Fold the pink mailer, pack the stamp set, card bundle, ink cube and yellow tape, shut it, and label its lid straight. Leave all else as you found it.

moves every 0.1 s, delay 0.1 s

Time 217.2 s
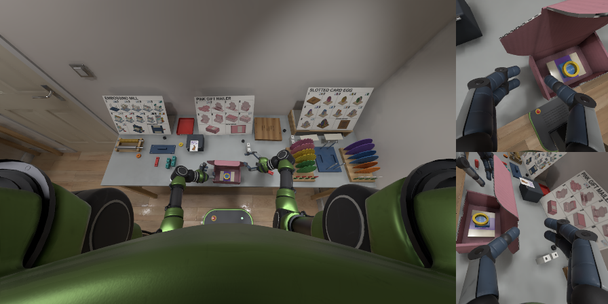C564 R529715340424543549524449582039t500471645i512528646m488527647e556653248 L469733327533580550584499446039t500529645i512473647m488473647e447652230 E500564

R507504501465519493500 L474465520503532503500
R507503498465518492500 L481468522502528502500
R508502495467517491500 L490473522501523501500
R507502493471514491500 L502481520499517500500
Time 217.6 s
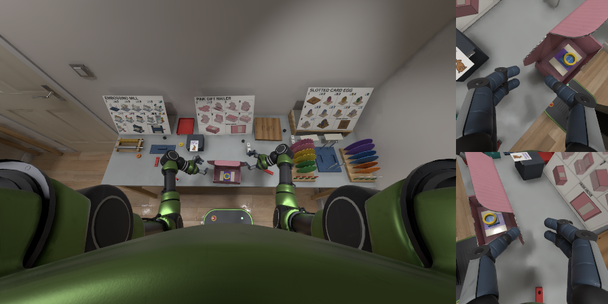C564 R532717341438567542540481590039t500471645i512528646m488527647e557653251 L462722333547580538561502421039t500529645i512472647m488472647e445653244 E500564

R507501492477511492500 L510487516498511500500
R505500494485507495500 L511493510498506500500
R503500496
hold
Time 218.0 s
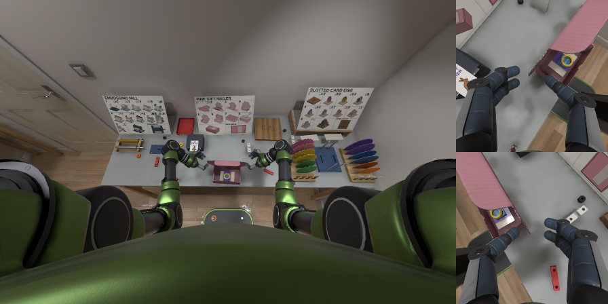C564 R534718338449581530550499587039t500471645i512528646m488527647e557653253 L464718338551581530550501414039t500529645i512472647m488472647e443653253 E500564

hold
hold
hold
R493510495501503500500 L506510501500503500500
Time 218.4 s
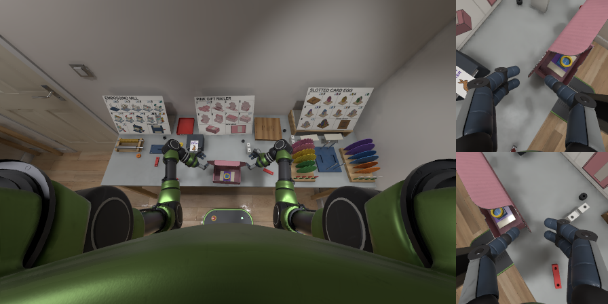C564 R534718338449581529550500586039t500471645i512528646m488527647e557652254 L465718338551581530550500413039t500529645i512472647m488472647e443652255 E500564

R486520492501505500500 L513520502501505500500
R482526492 L517525503501505500500
R483524497t500504500i500496500m500496500 L516522502t500497501i500504500m500504500
R489516500t500502500i500498500m500498500 L511515501t500498500i500503500m500503500
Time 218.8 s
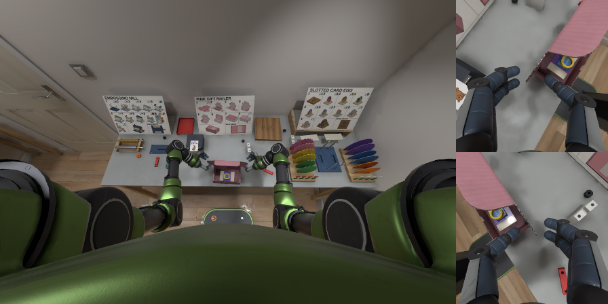C564 R530724337451581532554500584039t500471645i512528646m488527647e556653252 L468724339552580528546501411039t500529645i512472647m488472647e443652257 E500564

R494509500t500507499i500495499m500494499 L506508500t500493499i500506499m500506499
Rt500504500i500495500m500495500 Lt500495500i500505500m500506500
Rt500508500i500492500m500491500 L501500498t500492500i500509500m500509500
R500499498t500510501i500489501m500490501 L500499497i500505500m500505500
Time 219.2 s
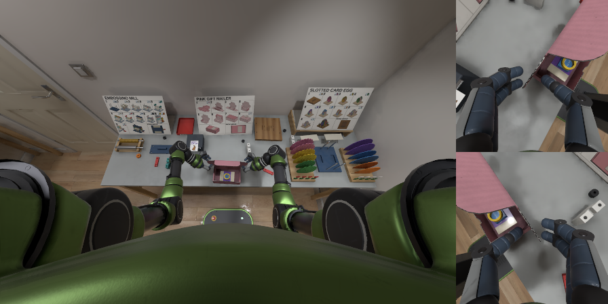C564 R528727337451581532554500584027t500477645i512522646m488521646e556653253 L471727339553580528546501411027t500523645i512478646m488479647e443652259 E500564

R500499497t500502500i500499500m500498500 Lt500495499i500504499m500504499
Rt500507498i500494499m500494498 L500499498t500490496i500508497m500508497
Rt500513494i500490496m500488495 Lt500485494i500512496m500513496
Rt500516493i500487495m500486495
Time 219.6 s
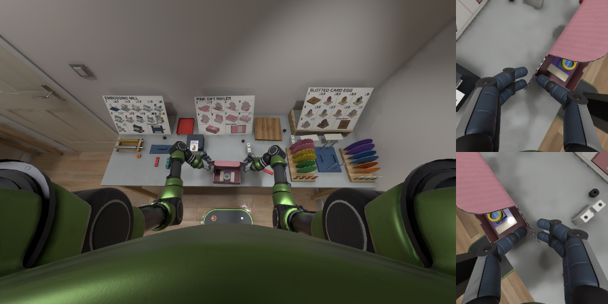C564 R528727336451581532554500584012t500486644i512515646m488514646e556653252 L471727339553580528546501411009t500513643i512487645m488487645e443652259 E500564

Rt500511495 L500499499t500492497i500507498m500508497
Rt500507497 Lt500494498i500505499m500508497
Rt500507498i500497500m500491497 Lt500494498m500509497
Lt500493498
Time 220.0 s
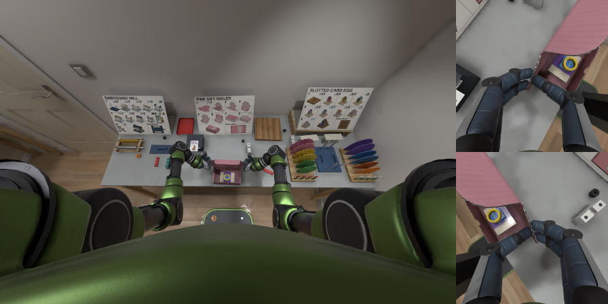C564 R528727336451581532554500584000t500492642i512506642m488509645e556653252 L471727339553580528546501411000t500508641i512494643m488490644e443652259 E500564

R500499499500502500500 L500499498500499500500
R498499495499509501500t500508496i500496498m500490496 L501500495499492499500t500492497i500504499m500509497
R496499491498516502500t500509496i500495498 L502500491497484498500
R495500487497523503500 L503500487496477497500i500506498m500510496
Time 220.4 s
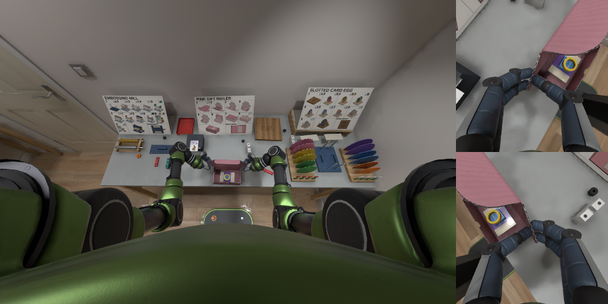C564 R527727336452581534558500581000t500492642i512506643m488509645e556653251 L471727338552580530549500413000t500507642i512494644m488490645e443652257 E500564

R493499487497526504500t500508497 L505500485496474497500
R491500487497527504500m500489496 L507500486497472496500t500492497m500511496
R489500489498527505500 L509500487497472496500
R489501491499527505500i500494498 L511500489498472495500
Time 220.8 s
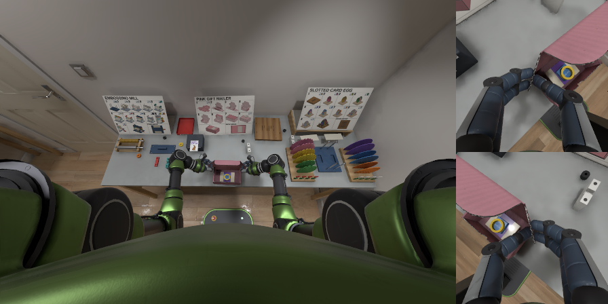C564 R525727333460581544579505562000t500493643i512506643m488508645e555653240 L472727335544580540572495431000t500507642i512495644m488491645e445653247 E500564

R489501492500527505500 L512501490499473494500
R488502492502527506500t500509496i500493497m500492497 L512502491502473494500
R487503491506526506500 L513503490505474493500t500491496i500507497m500508497
R487504489511523506500 L512505488510476493500
